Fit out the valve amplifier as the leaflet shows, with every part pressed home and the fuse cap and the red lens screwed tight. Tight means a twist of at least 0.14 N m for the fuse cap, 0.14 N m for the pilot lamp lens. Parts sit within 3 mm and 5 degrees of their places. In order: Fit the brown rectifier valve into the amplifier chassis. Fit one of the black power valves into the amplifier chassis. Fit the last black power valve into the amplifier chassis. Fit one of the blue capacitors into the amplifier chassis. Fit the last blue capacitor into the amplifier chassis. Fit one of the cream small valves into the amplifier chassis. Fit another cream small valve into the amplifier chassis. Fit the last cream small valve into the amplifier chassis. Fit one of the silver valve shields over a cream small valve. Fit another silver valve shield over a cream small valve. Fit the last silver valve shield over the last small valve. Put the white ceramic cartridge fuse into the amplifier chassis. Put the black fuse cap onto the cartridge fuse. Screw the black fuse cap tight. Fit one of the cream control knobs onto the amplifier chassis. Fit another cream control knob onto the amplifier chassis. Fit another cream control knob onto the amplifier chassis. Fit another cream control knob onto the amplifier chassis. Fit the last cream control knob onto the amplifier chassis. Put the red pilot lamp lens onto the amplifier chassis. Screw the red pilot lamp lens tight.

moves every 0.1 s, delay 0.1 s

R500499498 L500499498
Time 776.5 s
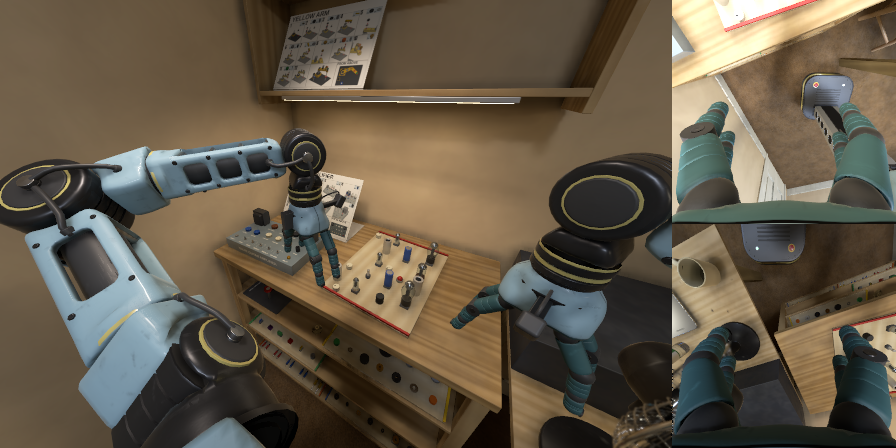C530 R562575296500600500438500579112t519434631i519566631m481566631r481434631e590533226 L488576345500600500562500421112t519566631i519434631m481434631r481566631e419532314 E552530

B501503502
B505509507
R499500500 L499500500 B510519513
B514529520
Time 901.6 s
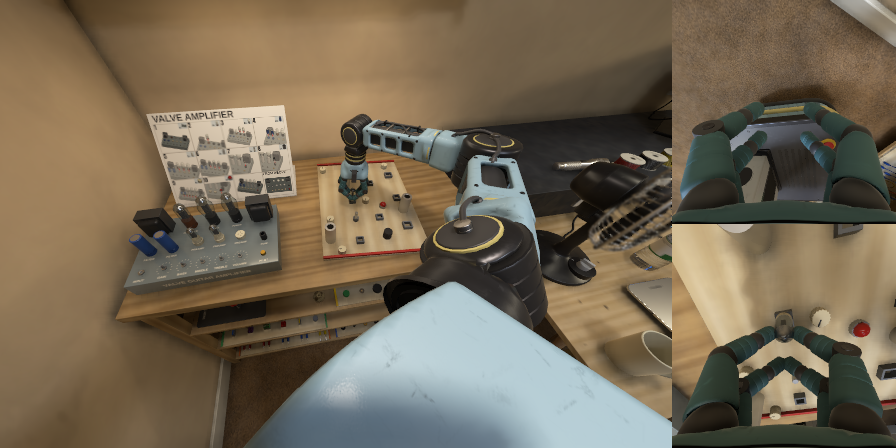C550 R516630391500600500600500491014t519485630i519515631m481506628r481495628e571563338 L448746174507599493440510579040t519528631i519472631m481472631r481527631e440616170 E453550

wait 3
R500490498
R499480496500499500500
R496471490500495500500
R490468481500490500500
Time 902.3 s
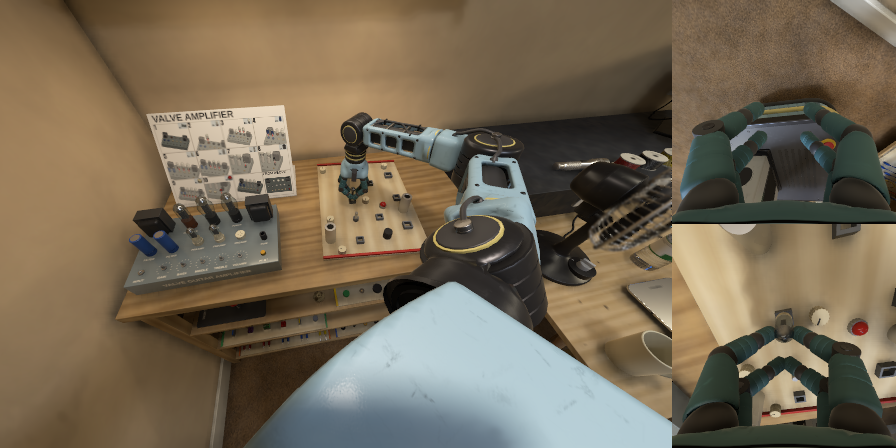C550 R516626390500600500600500492014t519485630i519515631m481506628r481495628e571562338 L448746174507599493440510579040t519528631i519472631m481472631r481527631e440616170 E453550

R481469467500483500500
R472470456500476500500
R462473447500469500500
R454476442499463500500e488500507
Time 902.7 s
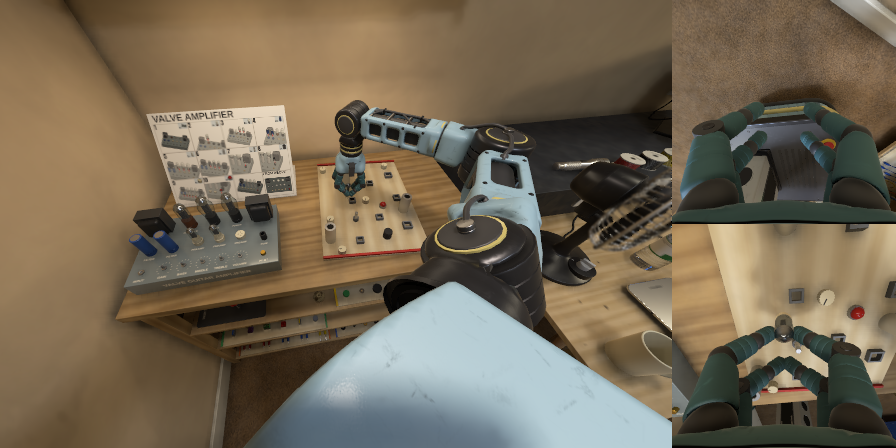C550 R509616380500600501599500512014t519485630i519515631m481506628r481495628e573559337 L448746174507599493440510579040t519528631i519472631m481472631r481527631e440616170 E453550

R447479442499460500500
R441482445499458500500t499519491i501471484
R436485451499457500500i501471484
R431488457499456500500i501471484
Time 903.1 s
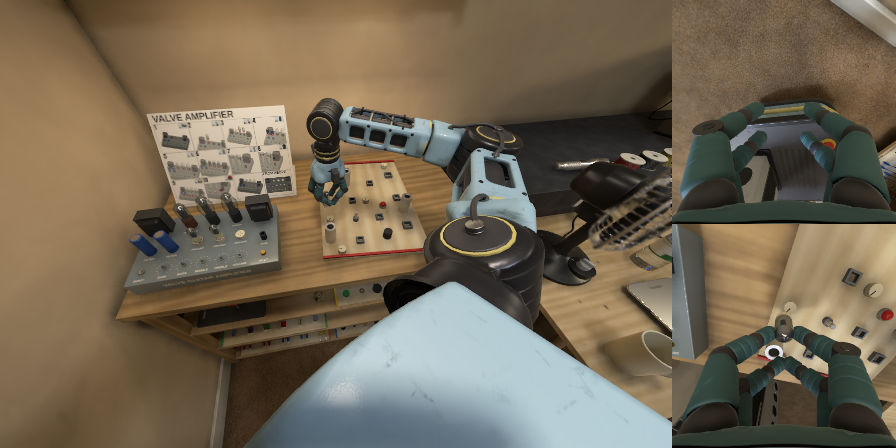C550 R492610362500600501584500554014t519485630i519515631m481506628r481495628e563562342 L448746174507599493440510579040t519528631i519472631m481472631r481527631e440616170 E453550

R427490465500456500500t500519492i501470485
R424492471500456500500i501470485
R424494479500458500500i501470484
R427497485500461501500i502470484
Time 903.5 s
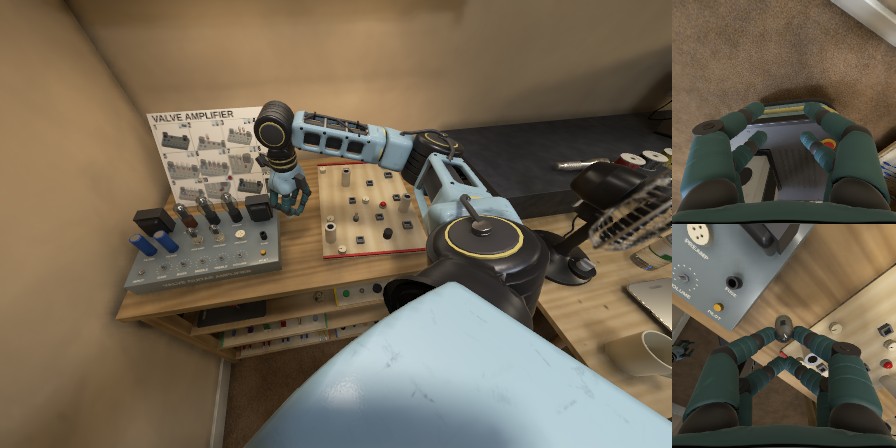C550 R468607351501600500547500588014t518485630i519516631m481506628r481495628e539567345 L449746174507599493440510579040t519528631i519472631m481472631r481527631e440616170 E453550

R434500491500466501500i502470484
R443502496500472501500i502470484
R455504499501478501500i502470484
R466506501501483501500i502470484
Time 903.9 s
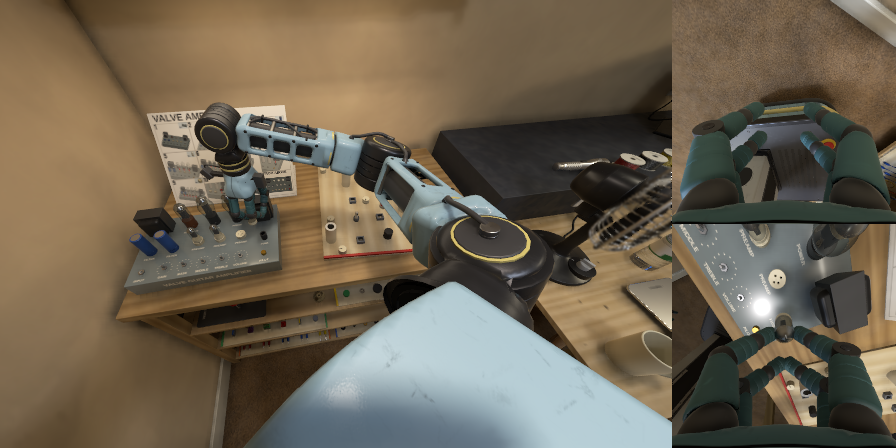C550 R447607348501600499511501599014t518485630i519516631m481506628r481495628e519567342 L449747174507599493440510579040t519528631i519472631m481472631r481527631e440616170 E453550

R478510501501489501500i502470484
R488513501501494502500i502470484
R495515501i502470484e497501499
R499515501i502470484e501503500
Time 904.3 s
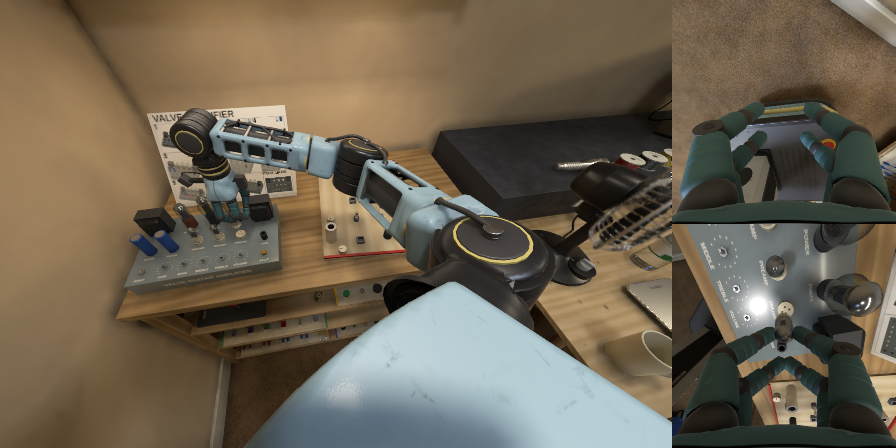C550 R439610348501600500498500600014t518485630i519516631m481506628r481495628e514567340 L449747174507599493440510579040t519528631i519472631m481472631r481527631e440616170 E453550

R501510501i502470484
R501506500i502470484
Ri502470484
Ri502470484
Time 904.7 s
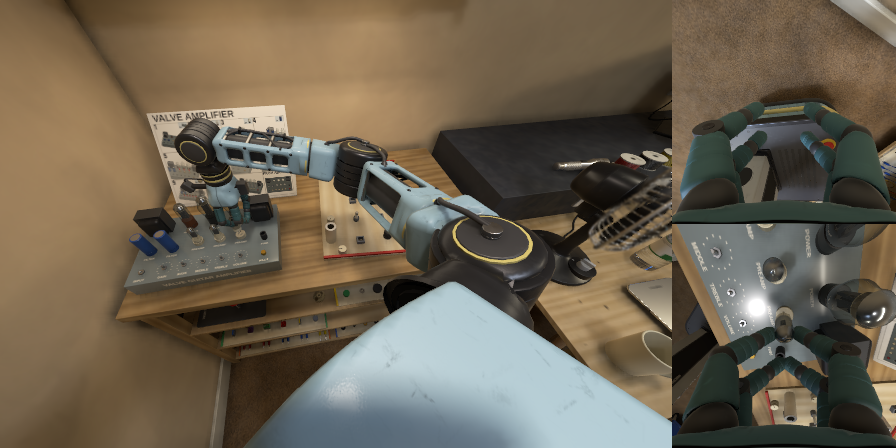C550 R438613349500600500498500600014t518485630i519516631m481506628r481495628e514568340 L449746174507599493440510579040t519528631i519472631m481472631r481527631e440616170 E453550

Ri502470484
Ri502470484
Ri502470484
Rt500518492i502470484
R502499500i502470484
Ri502470484
Ri502470484
R501500500i502470484
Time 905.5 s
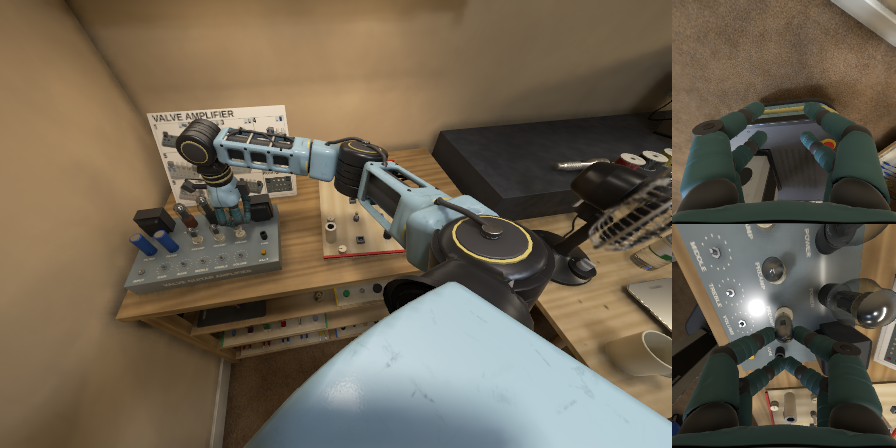C550 R439613349500600500498500600014t518485630i519516631m481506628r481495628e515568340 L449746174507599493440510579040t519528631i519472631m481472631r481527631e440616170 E453550

Ri502470484
Ri502470484
Ri502470484
R501500499500499500500i502470484
R501500500501497500500i502470484
R501501500502495501500i502470484
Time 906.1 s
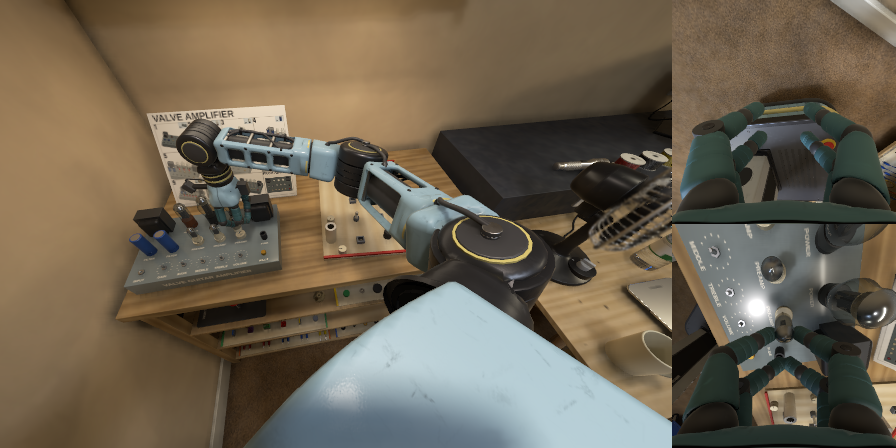C550 R439614349500600501497499600014t518485630i519516631m481506628r481495628e515568340 L449746174507599493440510579040t519528631i519472631m481472631r481527631e440616170 E453550

R501502500502494501500i502470484
R502503500502494501500i502470484
R501504500i502470484
R501505500i502470484
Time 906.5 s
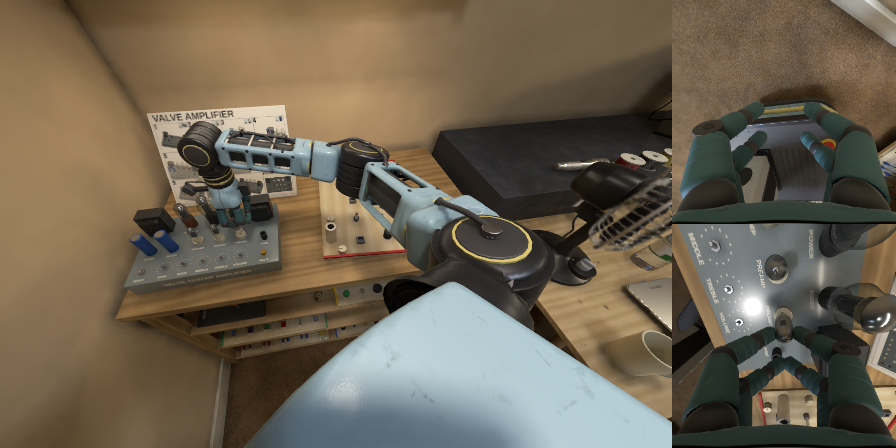C550 R439615349499600503491497600014t518485630i519516631m481506628r481495628e515568341 L449746174507599493440510579040t519528631i519472631m481472631r481527631e440616170 E453550

R501506499i502470484
R501506499i502470484
R501506499i502470483
R501506500i502470483
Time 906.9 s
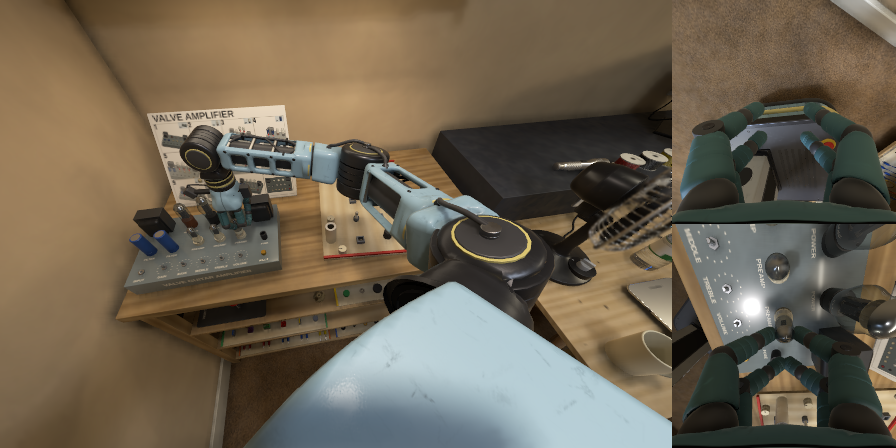C550 R439616349498600503490497599014t518485630i519516631m481506628r481495628e515569341 L449746174507600493440510579040t519528631i519472631m481472631r481527631e440616170 E453550

Ri502470483
Ri502470484
Ri502470484
Ri502470484
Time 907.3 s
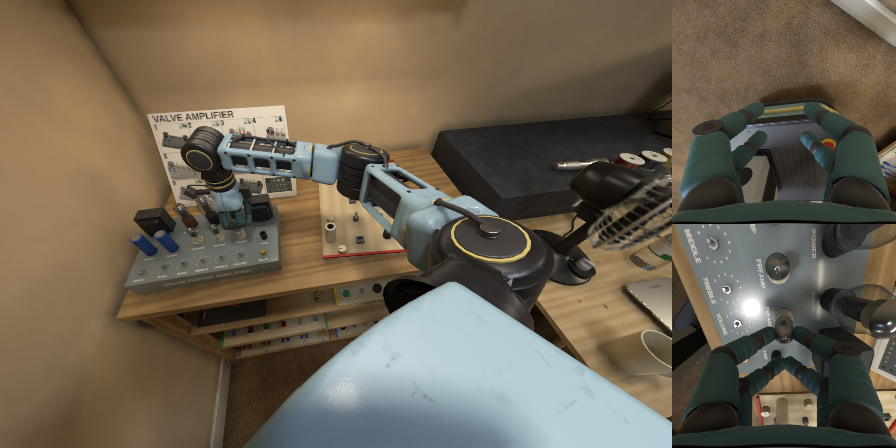C550 R438616349498600503490497599014t519485630i519515631m481506628r481495628e515569341 L449747174507600493440510579040t519528631i519472631m481472631r481527631e440616171 E453550

Ri502470484
Rt500521490i502466480m500478486r500522486
R501506500t500526486i502461474m500473480r500527480
R501508500i502460473m500472479r500528479
R501509500i502460472
R502510500t499526486i502459472m500471479
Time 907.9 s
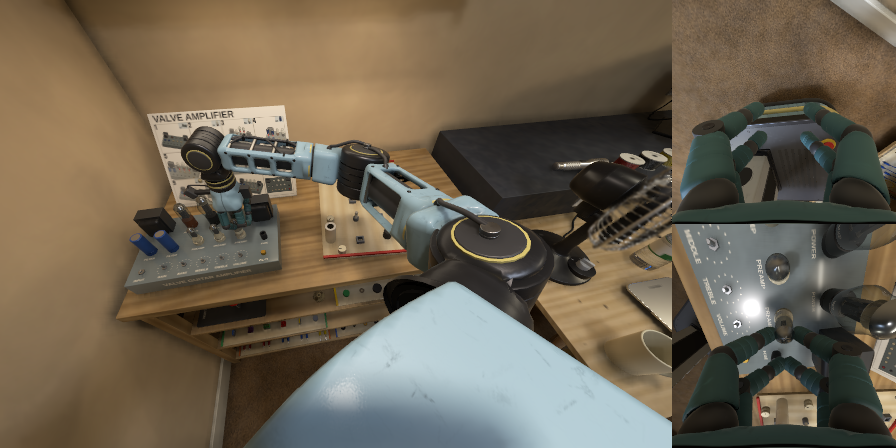C550 R438617349498600503490497599013t519486630i519515631m481505627r481496627e515569341 L448746174507600493440510579040t519528631i519472631m481472631r481527631e440616171 E453550

Ri502459471r500528478
Ri502459471
Ri502459471
Ri502459471
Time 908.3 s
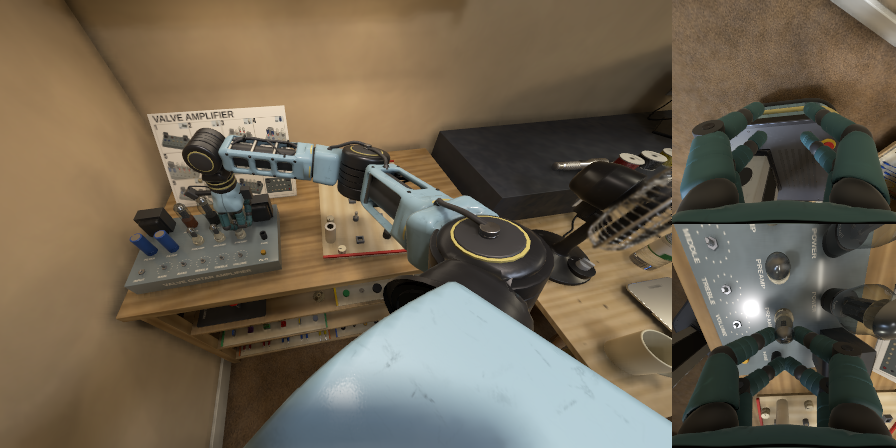C550 R438617349497600503491497599013t518486630i519515631m481505627r481496627e515570341 L448747174507600493440510579040t519528631i519472631m481472631r481527631e440616171 E453550

Ri502459471
Ri502459471
R501509501i502459471
R501510501i502459471
R501512500t501527485i500459472
R501513500
R501513501
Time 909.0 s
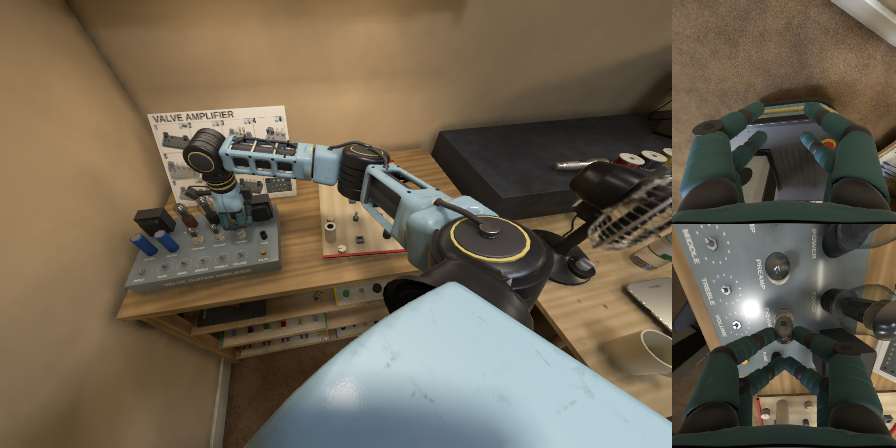C550 R438618350497600503491497599013t519486630i519515631m481505627r481496627e515570341 L448747174507600493440510579040t519528631i519472631m481472631r481527631e440616171 E453550

R501513501
R501512500
hold
hold
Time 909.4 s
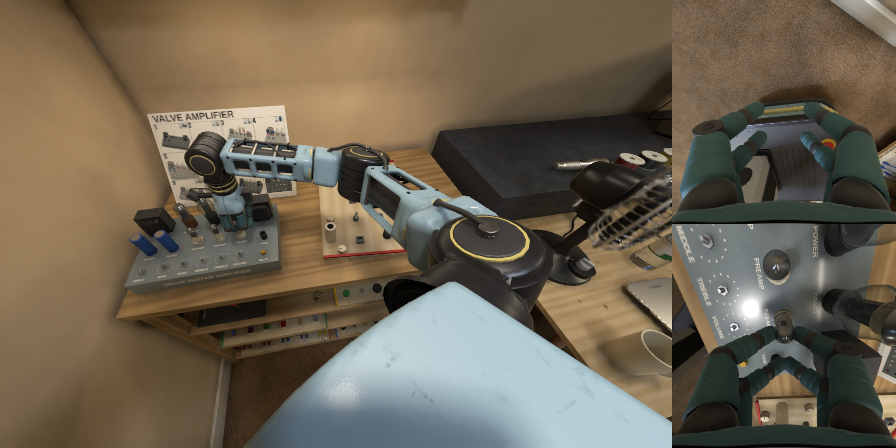C550 R438619350497600503490497599013t519486630i519516631m481505627r481496627e515571341 L448746174507600493440510579040t519528631i519472631m481472631r481527631e440616171 E453550

R501507500t499520490i500466481m500477485r500523485
R501505500t500507498i500487496m500492496r500508496
R501502500t500499500i500501500m500501500r500499500
R501500500t500497500i500503500m500503500r500497500
Rt500495500i500505500m500505500r500495500
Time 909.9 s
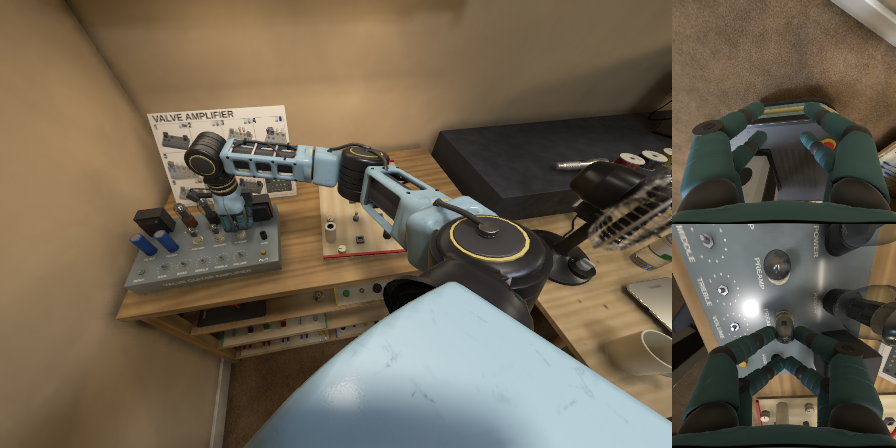C550 R438619349498600503490497599018t519484630i519518631m481508628r481494628e516570340 L449746174507599493440510579040t519528631i519472631m481472631r481527631e440616170 E453550

Rt500492501i500506500m500511502r500488502
Rt499491501i500504500m500512502r500487502
Rt499497501i500502500m500510503r500489503
Rm500507502r500493502
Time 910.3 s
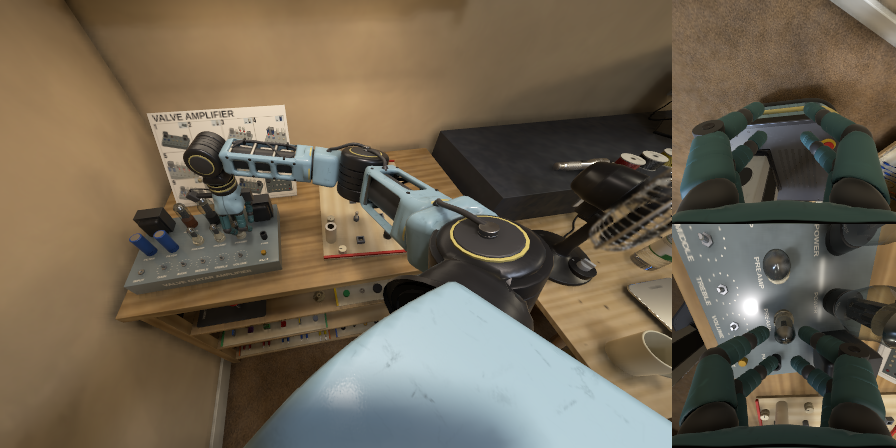C550 R439619349499600503490497599031t519476631i519523631m481518630r481482630e516570340 L449746174507600493440510579040t519528631i519472631m481472631r481527631e440616170 E453550

Rr500496501
R501494500t500494500i500507500m500509500r500490500
R501483500r500491500
R505476500500497500500i500506500m500507500
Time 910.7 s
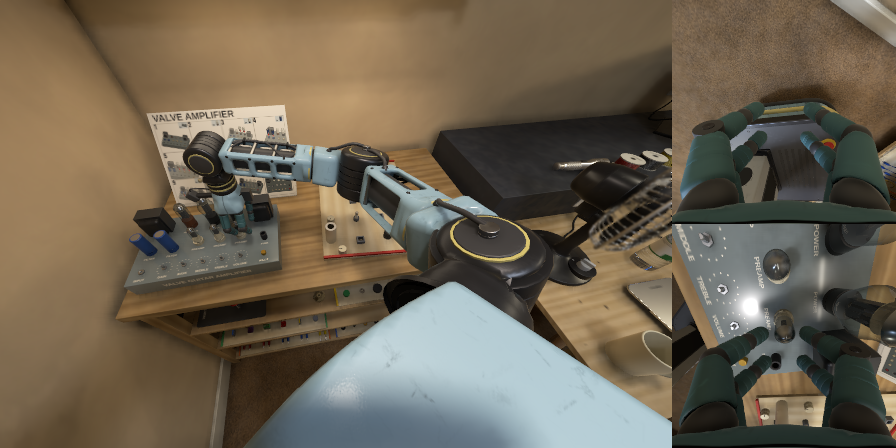C550 R439617349499600503490497599038t518473631i519527631m481526631r481474631e516570340 L449746174507599493440510579040t519528631i519472631m481472631r481527631e440616170 E453550

R513476501500491500500
R527480503500479499500
R544485506500466499500
R561489509500452498500e557492513
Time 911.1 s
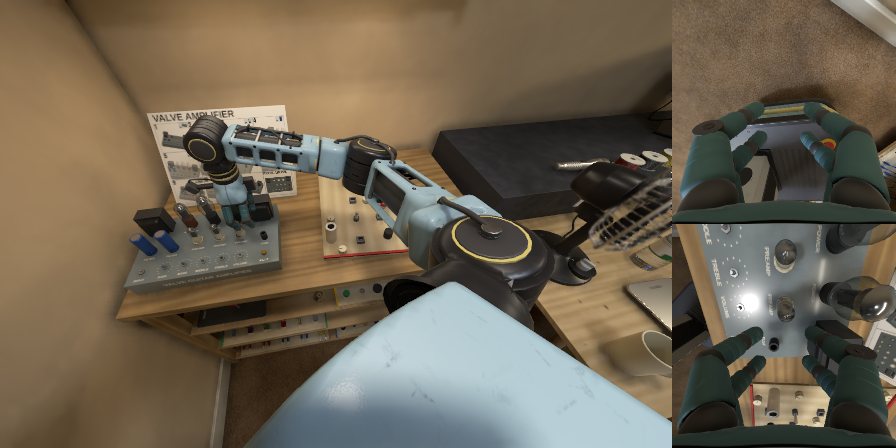C550 R446610350498600503471497596043t518471631i519530631m481529631r481471631e522567343 L449746174507599493440510579040t519528631i519472631m481472631r481527631e440616170 E453550

R574493511499442498500e569489511
R581498513499435497500
R584502513499433497500
R580506511499436497500
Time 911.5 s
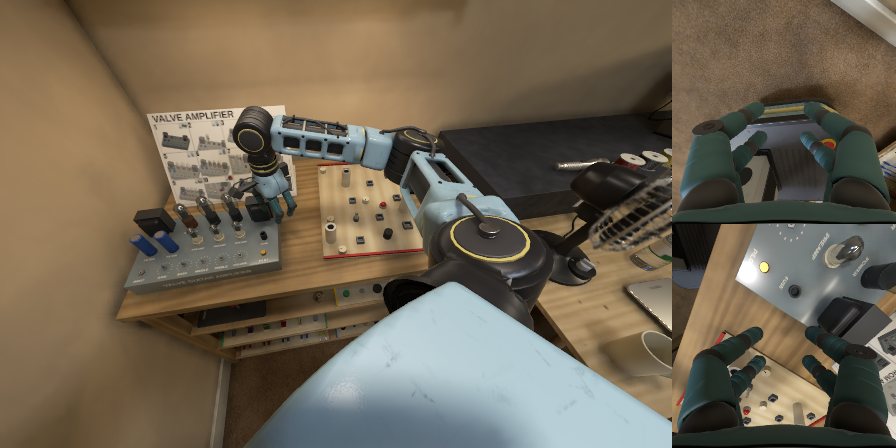C550 R470609354498600502417497555043t518471631i519530631m481529631r481471631e547564345 L449747174507600493440510579040t519528631i519472631m481472631r481527631e440616170 E453550

R572508510499442497500
R561511508498451497500
R549513506498461498500
R535516504499472498500
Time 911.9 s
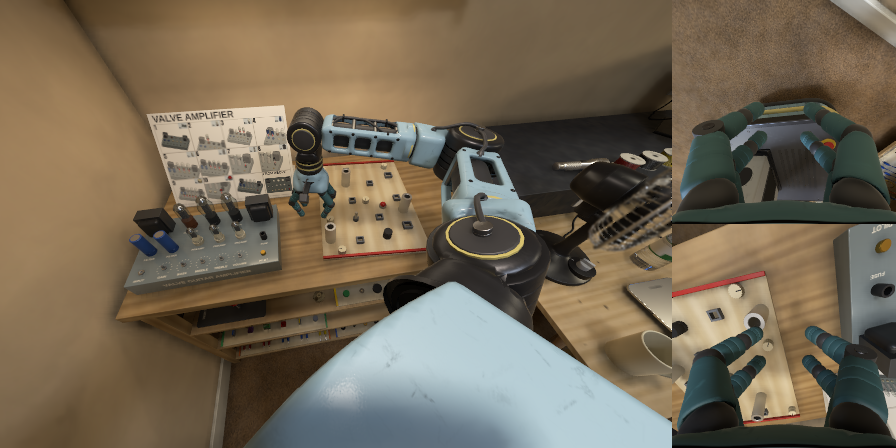C550 R491613357499600501400499499043t518471631i519530631m481529631r481471631e566560341 L448746174507600493440510579040t519528631i519472631m481472631r481527631e440616171 E453550

R523518502500482499500
R513520501500490499500
R506519500
R502515500
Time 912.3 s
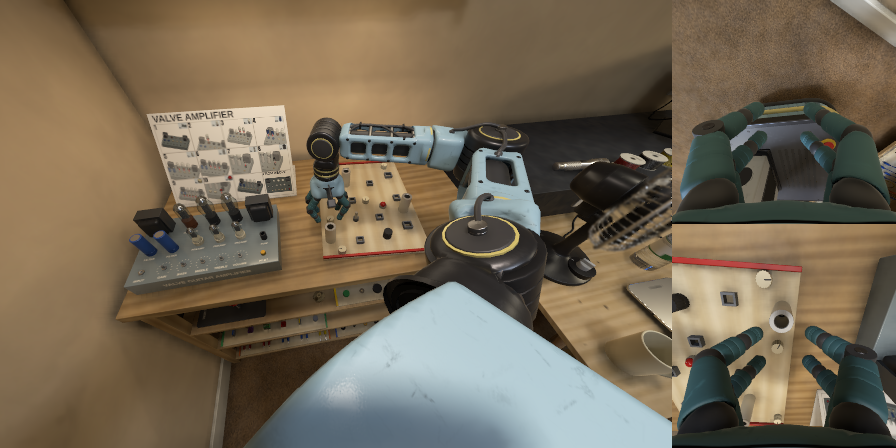C550 R497619358500600500402500482043t518471631i519530631m481529631r481471631e571560339 L448747174507599493440510579040t519528631i519472631m481472631r481527631e440616171 E453550

R501509499
hold
hold
hold
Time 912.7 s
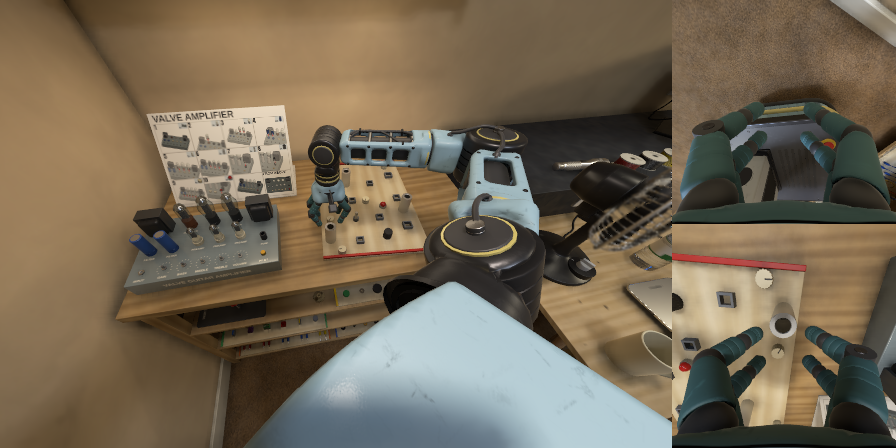C550 R497621358500600500402500482043t518471631i519530631m481529631r481471631e571560339 L448747174507599493440510579040t519528631i519472631m481472631r481527631e440616171 E453550

hold
R500499499
hold
R499499499
hold
hold
R500499499
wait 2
R501503499
R502508499
